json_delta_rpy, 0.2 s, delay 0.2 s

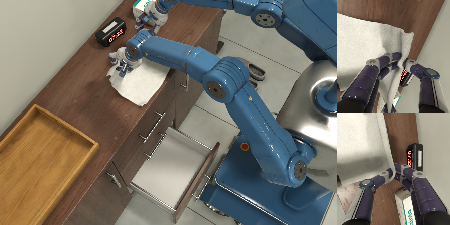R 777 -31 941, 46 28 -84, 89 -14 44, 0, tips 0 -8 146, 12 6 147, -12 5 147. L 763 141 915, 48 2 -88, 86 19 48, 0, tips 0 23 143, 12 7 143, -12 7 143. Camera 213 629 1955, 25 -36 -90, -85 -53 -2

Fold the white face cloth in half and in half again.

{"left": {"grip": 0.01}}
